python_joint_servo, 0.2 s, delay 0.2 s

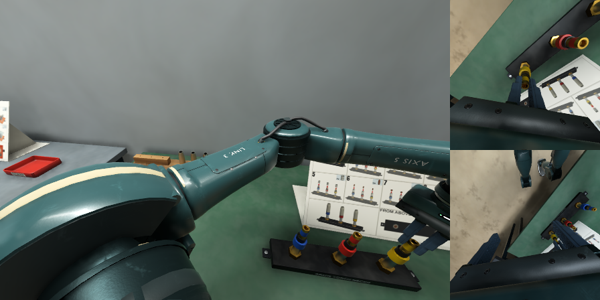R joints 115 48 -68 118 -53 115 -98, 300 -185 341, 0 0 -100, 0 100 0, 110. L joints 93 -1 -88 63 -89 93 -128, 511 -58 139, 1 0 -100, 21 98 0, 15. Torso joints 376. Base. Head 50 32. Camera 87 69 486, 55 65 -53, 77 -64 0
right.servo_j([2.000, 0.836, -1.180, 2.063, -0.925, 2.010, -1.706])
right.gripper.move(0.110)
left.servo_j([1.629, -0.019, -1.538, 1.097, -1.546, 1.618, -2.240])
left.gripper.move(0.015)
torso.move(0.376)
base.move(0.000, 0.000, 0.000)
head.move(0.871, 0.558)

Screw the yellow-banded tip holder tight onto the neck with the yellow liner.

left.servo_j([1.629, -0.029, -1.538, 1.082, -1.548, 1.627, -2.853])
left.gripper.move(0.030)
